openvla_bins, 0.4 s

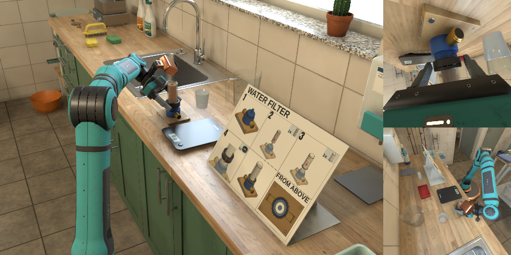R -74 -98 1581, 73 68 -3, 45 -44 77, 76. Base. Camera 771, 0 -87 -50

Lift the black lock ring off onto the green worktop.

128 128 128 128 128 128 44 128 128 128
